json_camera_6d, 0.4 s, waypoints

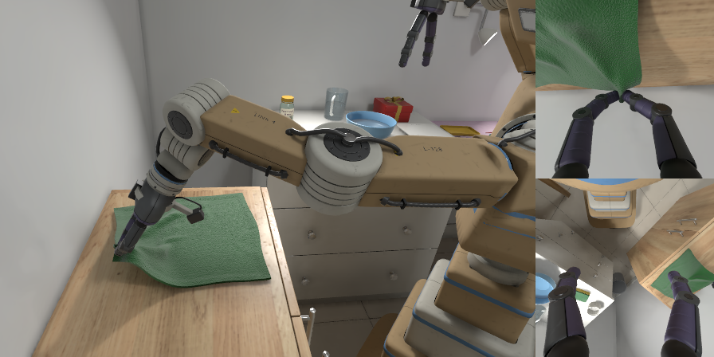R 324 -259 774, -12 91 40, -64 24 -73, 126, tips 0 -74 146, 0 74 147. L -254 119 616, -58 74 34, 13 49 -86, 1, tips 0 4 146, 0 -14 147. Camera 1304, 5 -88 -48
{"right": {"position": [0.324, -0.259, 0.774], "rotation": [0.760, 0.343, -0.552, -0.640, 0.243, -0.729], "gripper": 0.126, "thumb": [0.000, -0.074, 0.146], "index": [0.000, 0.074, 0.147]}, "left": {"position": [-0.254, 0.119, 0.616], "rotation": [0.804, 0.458, 0.378, 0.127, 0.489, -0.863], "gripper": 0.001, "thumb": [0.000, 0.004, 0.146], "index": [0.000, -0.014, 0.147]}}

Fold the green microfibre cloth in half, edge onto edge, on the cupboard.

{"right": {"position": [0.324, -0.259, 0.773], "rotation": [0.760, 0.343, -0.552, -0.640, 0.243, -0.729], "gripper": 0.126, "thumb": [0.000, -0.074, 0.146], "index": [0.000, 0.074, 0.147]}, "left": {"position": [-0.215, 0.098, 0.614], "rotation": [0.856, 0.363, 0.367, 0.157, 0.494, -0.855], "gripper": 0.000, "thumb": [0.000, -0.021, 0.130], "index": [0.000, 0.025, 0.123]}}
